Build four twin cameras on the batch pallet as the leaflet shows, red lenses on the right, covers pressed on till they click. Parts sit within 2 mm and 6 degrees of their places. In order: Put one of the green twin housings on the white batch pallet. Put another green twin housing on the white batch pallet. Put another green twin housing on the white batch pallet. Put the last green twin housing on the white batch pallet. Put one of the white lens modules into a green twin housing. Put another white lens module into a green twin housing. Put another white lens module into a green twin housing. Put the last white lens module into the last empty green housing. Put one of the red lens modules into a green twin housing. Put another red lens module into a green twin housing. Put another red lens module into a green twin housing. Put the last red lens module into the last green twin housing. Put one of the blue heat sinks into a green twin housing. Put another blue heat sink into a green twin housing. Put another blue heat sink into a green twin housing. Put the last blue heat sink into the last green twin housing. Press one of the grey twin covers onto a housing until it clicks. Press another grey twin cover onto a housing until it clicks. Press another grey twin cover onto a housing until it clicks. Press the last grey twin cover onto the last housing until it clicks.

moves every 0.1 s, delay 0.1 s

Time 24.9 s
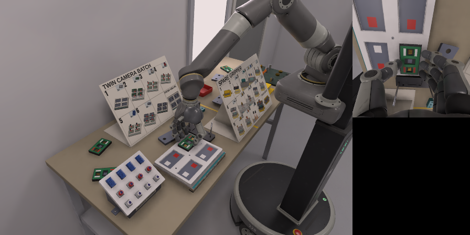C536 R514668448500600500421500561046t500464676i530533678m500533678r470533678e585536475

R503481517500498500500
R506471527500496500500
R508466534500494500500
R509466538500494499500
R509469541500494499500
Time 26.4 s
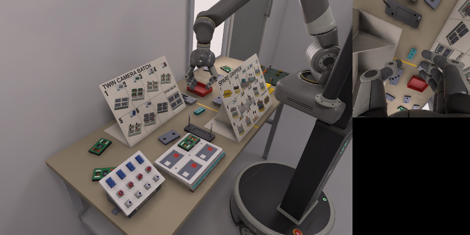C536 R530636512500600500404500530046t500464676i530534678m500534678r470534678e611511505

R520499550500492500500
R520500550500492500500
R520501549500492499500
R521502549501492499500
R521503549501492500500
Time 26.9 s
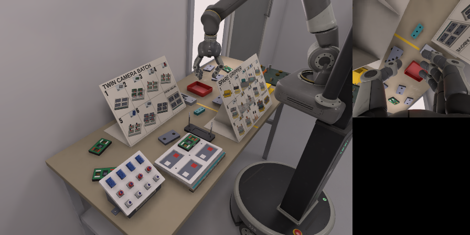C536 R541636539500600500401500514046t500464676i530534678m500534678r470534678e617509514

R521504549500492500500
R521505549500492500500
R521505549501492500500
R521505549501492500500
R522506549500492499500
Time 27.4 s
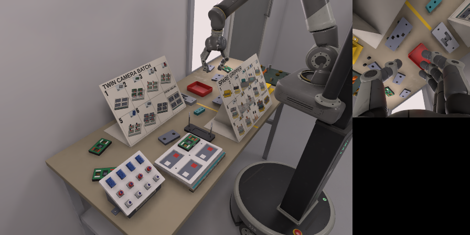C536 R552638566500600500400500498046t500464676i530534678m500534678r470534678e620510524

R522507549500492499500
R521507548501492500500
R521508547501492500500
R522509548501492500500
R522510549500492500500
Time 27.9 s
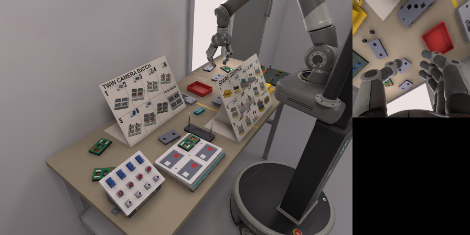C536 R564642593500600500402500482046t500464676i530534678m500534678r470534678e621514536

R522511548500492500500
R521512547501492501500
R521513547501492501500
R522514547501492500500
R521516547501492500500
